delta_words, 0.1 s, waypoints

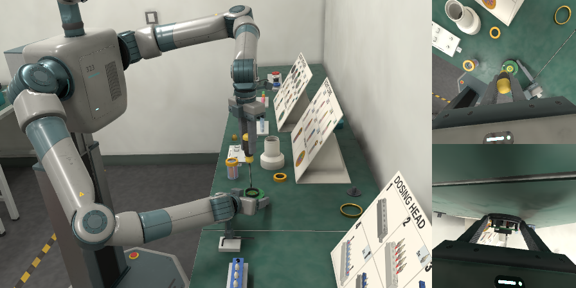R 58 762 1131, 40 44 80, -89 0 45, 91. L 57 588 1164, 0 100 0, 58 0 -82, 29. Base. Camera 780, -4 44 90, 100 9 0

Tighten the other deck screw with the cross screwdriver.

R down 1 tipleft 1 close 10 L left 1 down 10 away 2 cw 12 close 29 B500501500
